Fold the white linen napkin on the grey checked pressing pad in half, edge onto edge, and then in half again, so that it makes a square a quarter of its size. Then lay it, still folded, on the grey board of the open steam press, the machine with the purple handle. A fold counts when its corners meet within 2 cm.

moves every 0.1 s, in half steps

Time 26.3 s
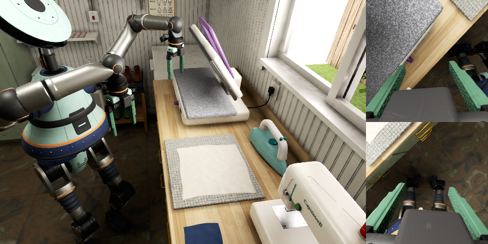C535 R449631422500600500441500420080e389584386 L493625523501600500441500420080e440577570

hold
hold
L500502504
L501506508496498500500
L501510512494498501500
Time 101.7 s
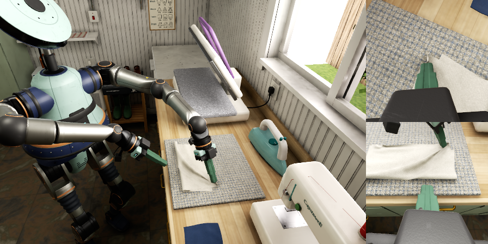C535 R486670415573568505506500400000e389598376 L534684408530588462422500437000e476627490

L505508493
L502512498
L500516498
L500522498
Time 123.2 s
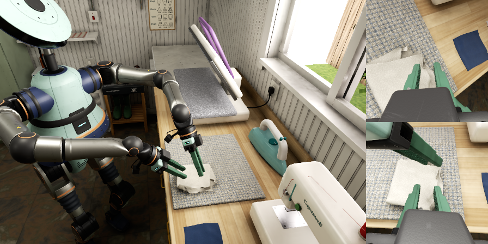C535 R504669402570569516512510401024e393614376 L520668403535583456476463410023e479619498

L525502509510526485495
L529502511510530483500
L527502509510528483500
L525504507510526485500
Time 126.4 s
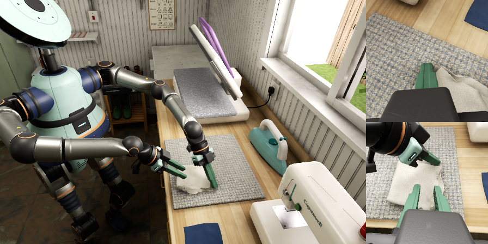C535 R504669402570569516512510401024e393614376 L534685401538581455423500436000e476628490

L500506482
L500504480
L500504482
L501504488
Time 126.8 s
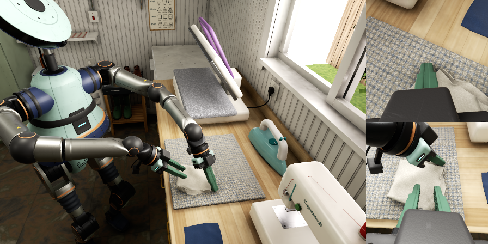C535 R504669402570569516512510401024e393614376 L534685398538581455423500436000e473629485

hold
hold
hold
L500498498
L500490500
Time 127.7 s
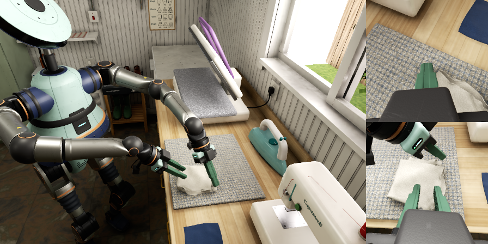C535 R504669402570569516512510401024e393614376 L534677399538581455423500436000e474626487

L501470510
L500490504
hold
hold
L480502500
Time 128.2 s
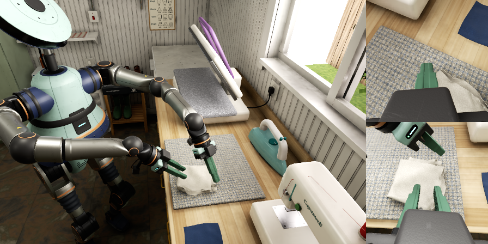C535 R504669402570569516512510401024e393614376 L534674400538581455423500436000e475624489

L460506500
L460512500
L471518495
L481528490e498504496
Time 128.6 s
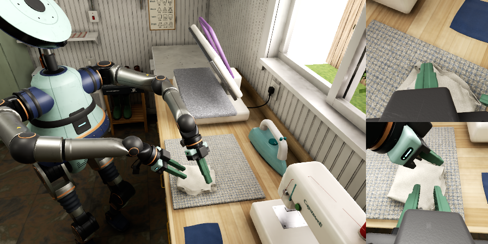C535 R504669402570569516512510401024e393614376 L527676399538581455423500436000e477624493

L489532487
L496530484
L500528484
L500522486
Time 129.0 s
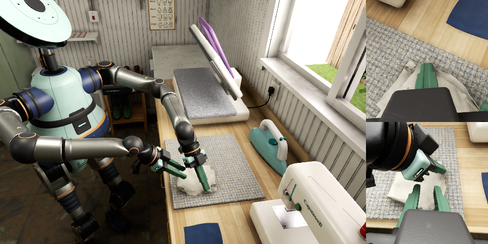C535 R504669402570569516512510401024e393614376 L525683396537581455423500436000e475627489

L501514492
L502506496
hold
L500504500
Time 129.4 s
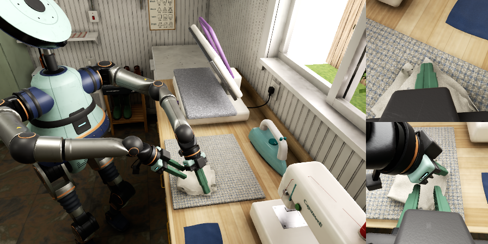C535 R504669402570569516512510401024e393614376 L526685395538581455423500436000e474628487

hold
hold
L500496500
L502486502
L506476503
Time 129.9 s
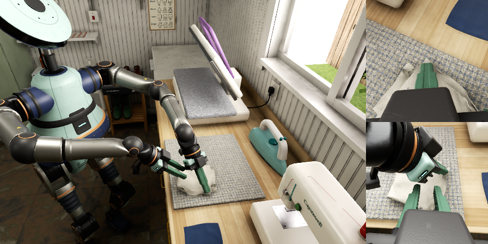C535 R504669402570569516512510401024e393614376 L526683395537581455423500436000e475627487

L515468508
L526460515
L532458519
L521474512
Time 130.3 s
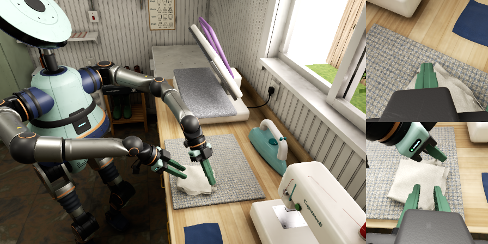C535 R504669402570569516512510401024e393614376 L531675398537581455423500436000e476624489

hold
hold
hold
R517504488495514494494 L506500499
R534506476491528489488 L512500501
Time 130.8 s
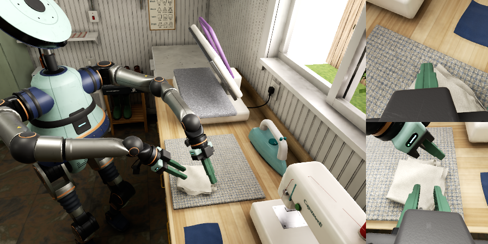C535 R505669401572569512508508401021e394613377 L532674399538581455423500436000e475624489

R540510478490528485500 L514502500498500498500
R540512478493524487496 L512502499
R538516478495522488500 L510504499
R534518482495518490493 L506504499
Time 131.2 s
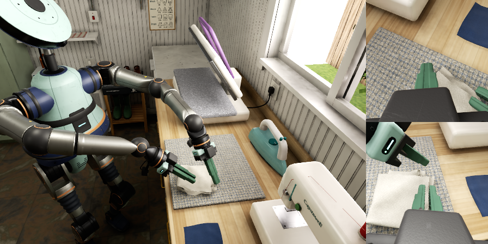C535 R513671396579562494490502401007e400613385 L534675398538580454423500436000e475625487

R533520484495512494500 L506506501
R533524484496508496500 L504506500
R533530486 L500518498
R529536491 L498528498
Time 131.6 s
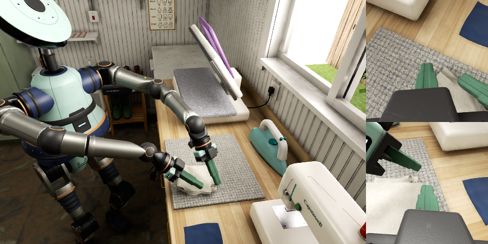C535 R520677392580559487484500401000e405620392 L535677398538580454423500436000e474626486

R519536494 L496532502
R510534495 L494528503
R503528494 L494526503
R502526496 L496524502
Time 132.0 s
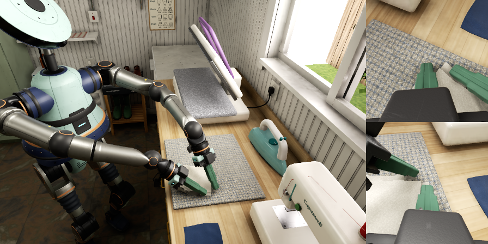C535 R523684391580559487484500401000e407628396 L534683399538580454423500436000e474629487

R502514498 L498514502498500500500
hold
R500504500
hold
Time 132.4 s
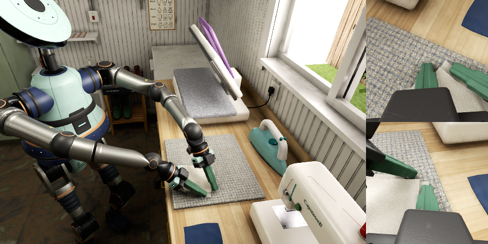C535 R523685391580558487484500401000e407629397 L534685399538579453423500436000e475630488

hold
L500504498
R502504502 L502504496
L501504492
R504504504 L499504488
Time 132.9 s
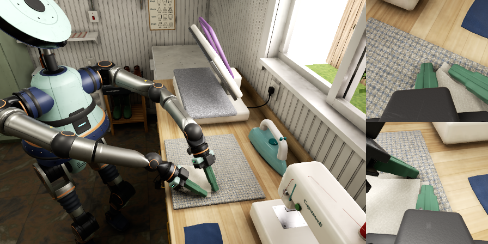C535 R523685391580558487484499401000e407629398 L534685398538580453423500436000e474630487

R504504504 L498504482
R507504505 L500504480
L500504482
R504504504 L499502488
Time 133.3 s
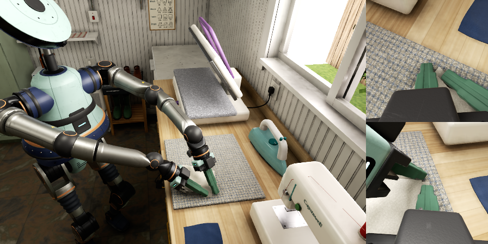C535 R524685392580558487484500401000e408630400 L534685395538580453423500436000e471630481

L499496492
R500502502 L500488496
R498496500 L500476504
R494486501 L499466512e520474522
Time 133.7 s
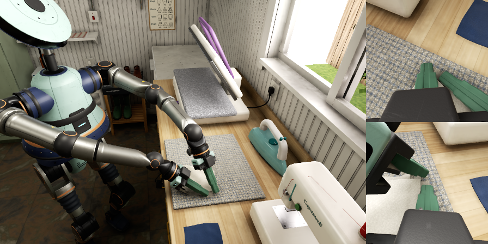C535 R524685392580559487484500401000e408630400 L534681395538580453423500436000e471629481

R483470496500500502500 L499464512
R467456491503498506500 L497468508
R448444483503496510500 L497476506
R438440481501494510500 L497482506
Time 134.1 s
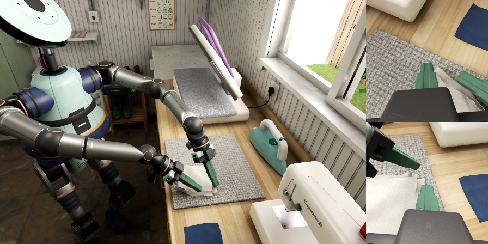C535 R516675389577562489486500401000e403619389 L533675397538580453423500436000e474624486

R457460489501496508500 L498488504
R484486498
R498500502
hold
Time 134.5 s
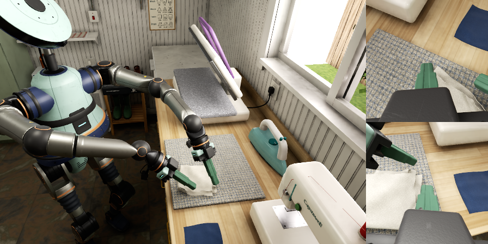C535 R512672388576564490487500401000e399613383 L533674397538580453423500436000e474624487

R504502500500500498500 L498504500502502500500
R532526503499500490500 L494516501504506504500
R557550508498500484500 L492530499507510507500
R553556508498500486500 L494534497507508505500
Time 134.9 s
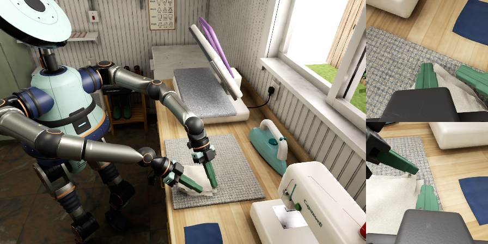C535 R520678389580559490487500401000e403620388 L532678397533583455420499440000e473625484

R535544504 L494532499
R516536502 L496528498
R506530501 L500526500
R502518498 L500518500
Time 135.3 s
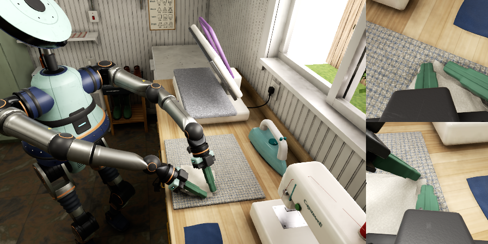C535 R523686390581557489487500401000e406629395 L532684397533583455420500441000e472628482

hold
hold
hold
R500504500 L500502498
L500504496
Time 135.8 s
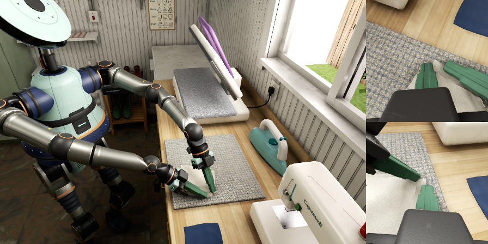C535 R523686390582557489487500401000e406630396 L531684397533583455420500441000e472629482

L501504492
R502504502 L501502490
L502502486
R502504502 L504502481
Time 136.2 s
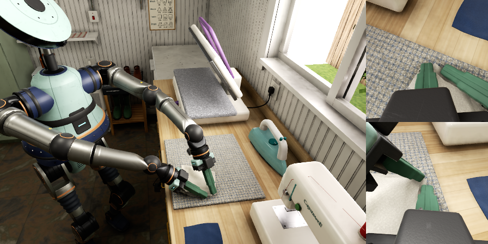C535 R523686390582557489487500401000e407630396 L532684394533583455420500441000e469629478

R502504502 L502502484
R500502502 L501500490
R498496500 L504494496
R493484495 L502486498
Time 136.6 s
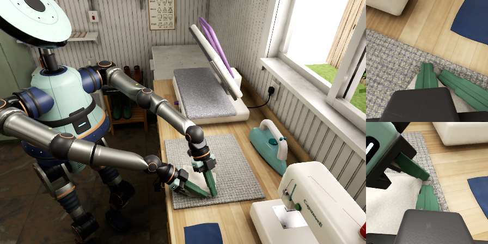C535 R523685390581557489487500401000e407630396 L532684392533583455419500441000e463628471

R480466484 L502474504
R463450476500500502500 L505464512
R452446469501500510500 L506462515
R449448471502500518500 L505462512
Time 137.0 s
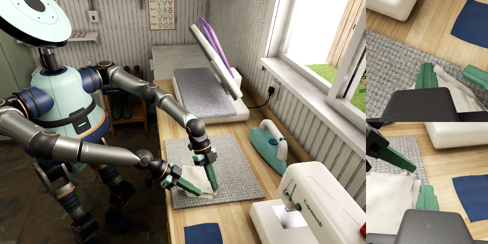C535 R515675384579561489486500401000e401619386 L533676394533583455420500441000e468625477

R466466484502498514500 L505474508
hold
R498502500
hold
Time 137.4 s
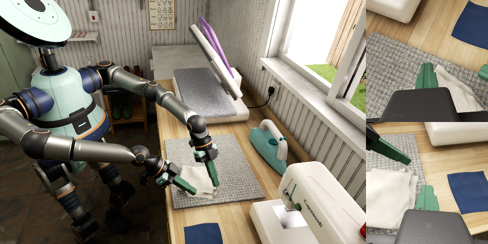C535 R512672383576564490487500401000e398615382 L533674395533583455420500441000e469624478

hold
R485492490500504504510 L492500515500484500510
R471486477501506508511 L483502532500468502512e536486558
R463482472503508510500 L480502542500462502500e532480555
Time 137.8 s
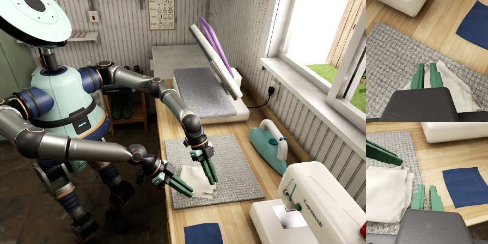C535 R508670380573567488484500401011e396612380 L531674399539583460429500429012e473623485

R463482472503508510509e478474480 L480502542502462504509e520480536
R465484472501506512500e476472484 L480502540502462504500
R465484472501506512505 L480502538502462504506
R463484472503508510500 L480500540502462504500
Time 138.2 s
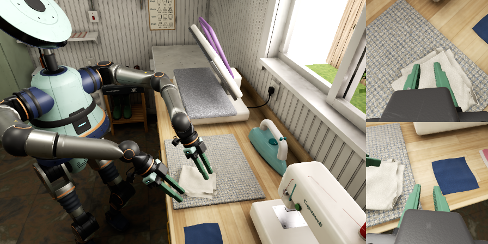C535 R500666374567572486479500402023e392607376 L527674408547584474452499413024e477619491

R463484472503508510506 L480500538500462504506
R465484472503506510500 L480502540500462502500
R465484474501506510506 L480502540502462502506
R463484472501508510500 L480500538502462504500
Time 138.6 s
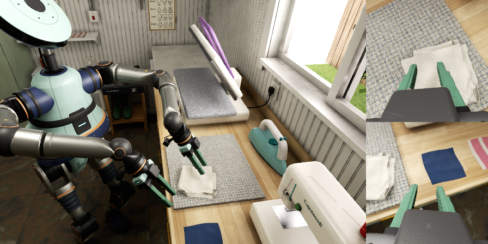C535 R492663368562577483474500404035e386603372 L523675416551585488478499402036e477617493

R463484472503508512506 L480500538502460504506e497490494
R465484472503508510500 L480502538502460504500e497490494
R467486473501506510500 L482500536502466502500e498490500
R478492482501504506500 L486500524500478502500e500496500
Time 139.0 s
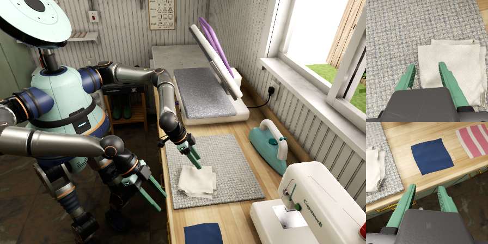C535 R485660363555582482469500405041e382600370 L519675424550586502504500400042e477615493

hold
hold
hold
L500530498494500499504
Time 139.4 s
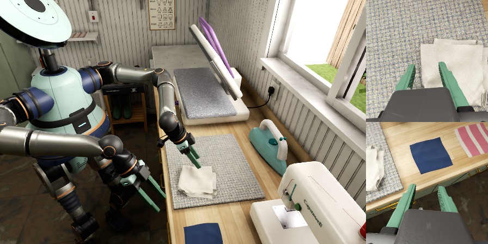C535 R485659362555582482468500405041e381600370 L518675424550587502506499400042e477615493

L500558498486500500500
L500556502
L500536502
L500518500
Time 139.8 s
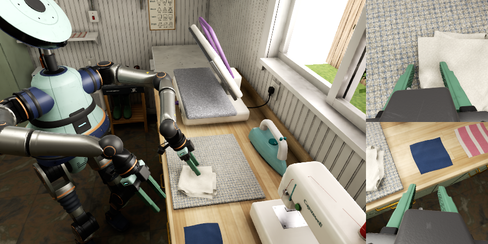C535 R485659362555582482468500405041e381600370 L518685425550586498506494400046e478621496

L500506498498500500491
L499506494
L501508490500500500483
L500506482
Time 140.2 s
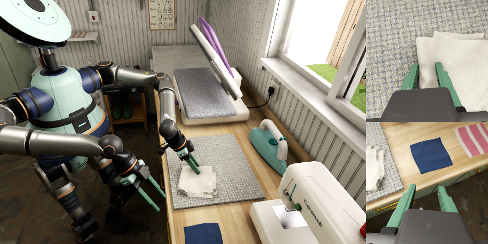C535 R484659363555582482468500405041e381600370 L518685424551586498507494400030e478621495

L500506482498502500490
L502506482
R500500500 L500506486500500500490
L501506488500500500490
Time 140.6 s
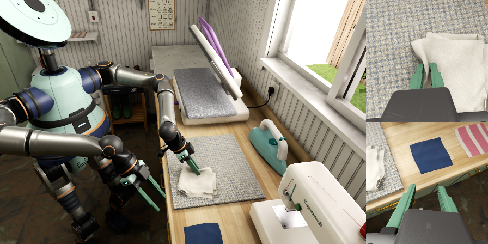C535 R484659363555582482468500405041e381600370 L519685420551586497506493400010e477622492

L499506494
L500506496500502502503
L500506496500502502495
L500506498500500502495
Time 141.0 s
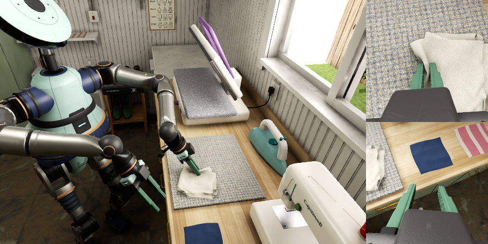C535 R484659362555582482468500405041e381600370 L519685420551586497506493400010e477622491

L500506498500500502495
hold
hold
hold
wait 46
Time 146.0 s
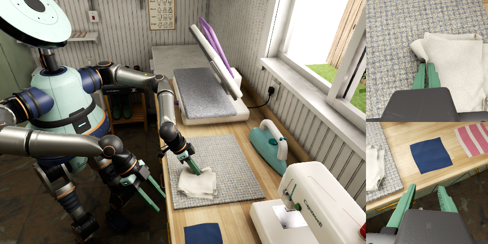C535 R484659362555582482468500405041e381600370 L519685420550586497506493400003e477622491

L500478500
L500448502500500500500e502468504
L501426508500500498500
L502426518500498496500
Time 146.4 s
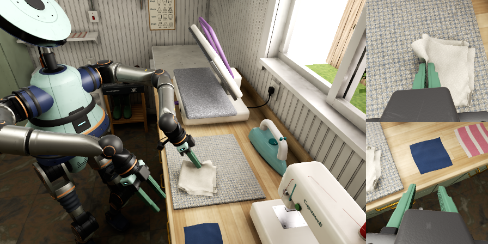C535 R484659362555582482468500405041e381599369 L519674421551586497506493400003e477616493

L503430530499498494500
L506428540499498492500
L508428551497498490500e508458557
L506430558497498490500
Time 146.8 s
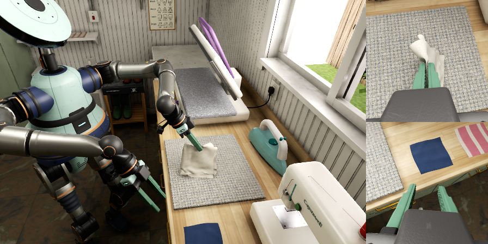C535 R484660362555582482468500405041e381599369 L520658430557582496507490401003e479608502

L504436560499496490500
L504438560501496490500
L502442560501498492500
L500444558501498494500
